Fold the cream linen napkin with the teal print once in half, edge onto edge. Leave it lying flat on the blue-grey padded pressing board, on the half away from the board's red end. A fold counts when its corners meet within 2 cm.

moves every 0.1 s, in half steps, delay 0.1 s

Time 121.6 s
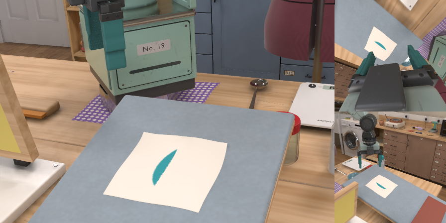C526 R472560428500600500463500593094e466450492

hold
R502512496501496498500
R507532492501488498500
R509546489504478497500
R509546489505468496490
R508542490506464494500
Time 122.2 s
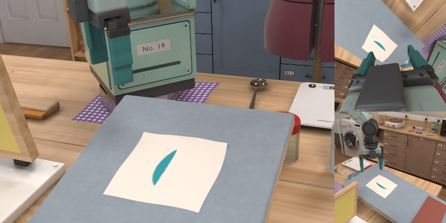C526 R473565427501600501455500589094e465453487

R510544490507462492487
R510548490507462492500
R509552489506464494487
R508554490504464493500
R508556490504462493496
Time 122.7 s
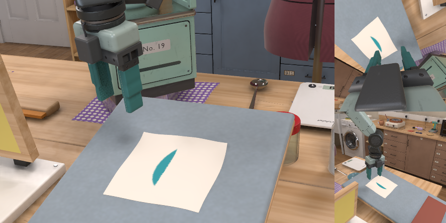C526 R475579424506599508426499567058e460462476

R508556490506462494500
R510558490506464494500
R509558491505470496500
R508558493502480496500
R506542494501490498500
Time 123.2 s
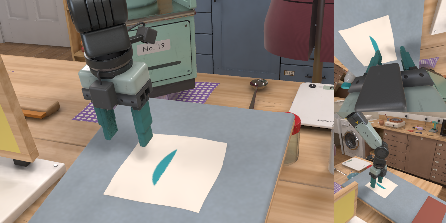C526 R477593422507599515410500543054e457474465

R502522496
R501504498
R500500500500500500500
hold
R500512500
R502528501
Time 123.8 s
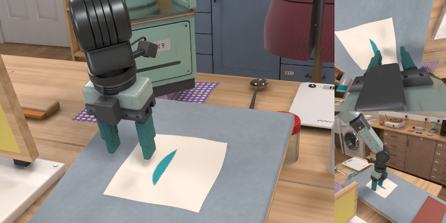C526 R478598421507598516408501539054e457479462

R504536502
R503532504
R501522503
R501514503
hold
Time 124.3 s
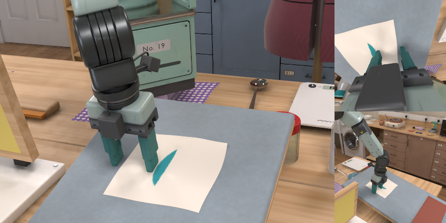C526 R478604421508598516408501539054e457483459

R499508502
R499506502
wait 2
R499506502501500503495
R502506501
R504506500500500500490
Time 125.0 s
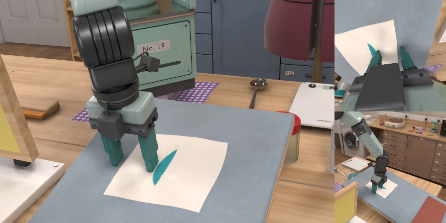C526 R478604421508599515408501539054e457483459

R504506500
R504504502502502501494
R504506500
R504506500501500503494
R507506499
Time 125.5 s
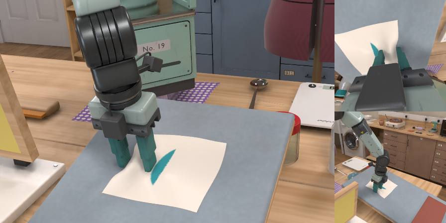C526 R480604420508599515408502540033e458483459

R507506499502500501494
R508506498
R507506499500500500494
R508506498
R507506499502500501493
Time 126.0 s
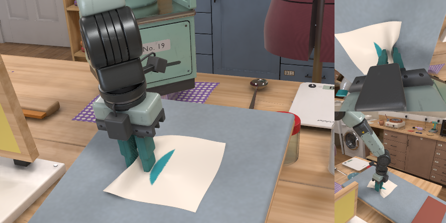C526 R481604420508599515408501539019e459483459

R510504499
R507506499500500500494
R510506499500500500494
R510506499
R510506499
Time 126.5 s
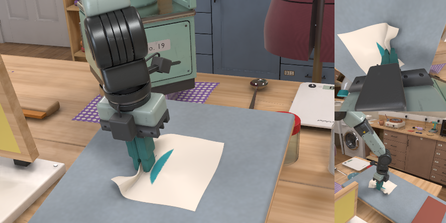C526 R483604419508599515408501539005e460484458

hold
hold
hold
R505492498503498506500
R508478493506496515500
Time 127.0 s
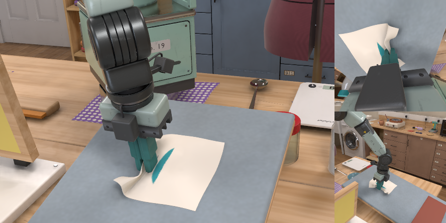C526 R484604419507598516408500540004e461484458

R511466488506496519495
R511464488507496520500
R509476491
hold
hold
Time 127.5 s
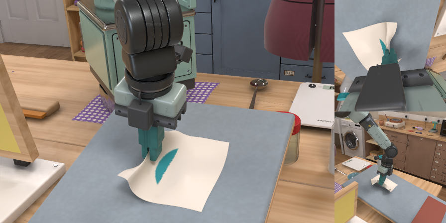C526 R486598416493598521408486536002e470482458

hold
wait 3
R506490497507498513500
R515482494513494526500
R523482492514492533500
R524488490514492533500
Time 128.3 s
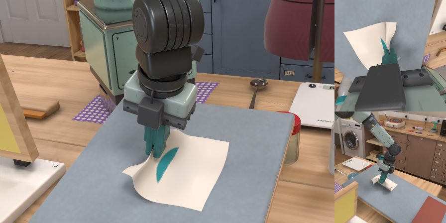C526 R488595416483595526409474533002e476484457

R525492491514494533500
R525496491514494533500
R527502492514492533500
R524506493513492530500
R523508495513494530500
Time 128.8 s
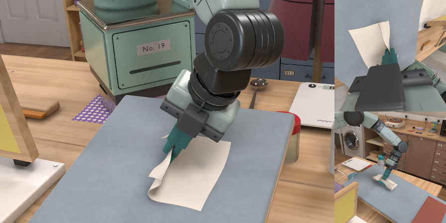C526 R495594413455582535419446523002e493497454

R523512492512494532500
R522516494512494532500
R521518495511494529520
R510510499508496518500
R499500502
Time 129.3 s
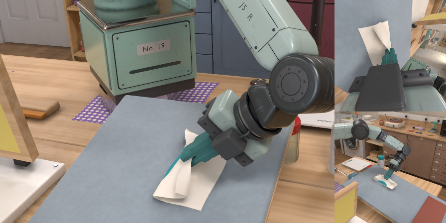C526 R500597412435565540434426513002e507520453

R494494499
hold
hold
hold
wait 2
R503496499500500500520
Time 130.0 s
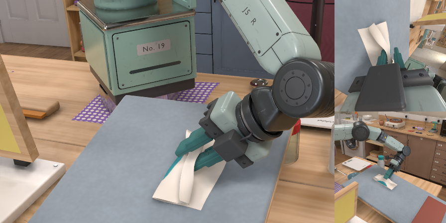C526 R500597412433563540436424511022e508523453

R504490497
R513490493
R522492489
R530492487
R529486484
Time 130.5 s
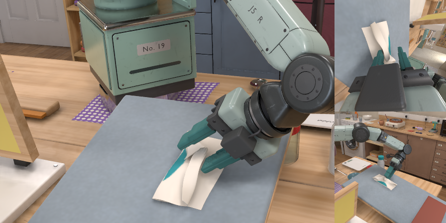C526 R503595410433563540436424511042e509525454

R525472484
R515456485
R503434486
R492424489e505448503
R483426493e504424505
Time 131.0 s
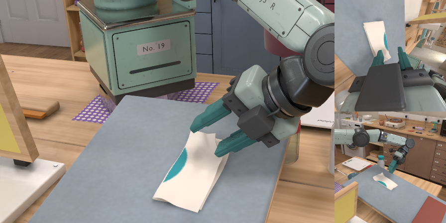C526 R507584406433563540436424511042e511533455

R479436497
R484462500
R491484500
hold
R500500500
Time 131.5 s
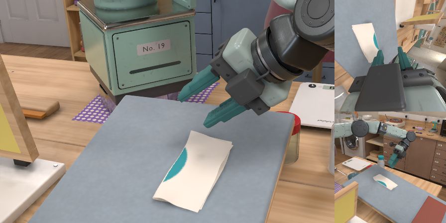C526 R504573406433563540436424511042e511519455

hold
hold
hold
hold
hold
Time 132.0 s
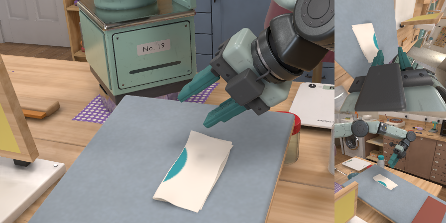C526 R504573406433563540436424511042e511519455

hold
hold
hold
hold
hold
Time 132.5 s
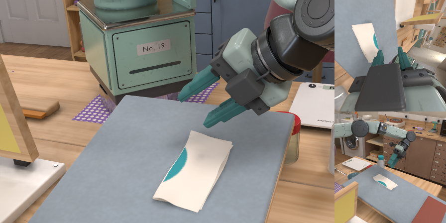C526 R504573406433563540436424511042e511519455

done
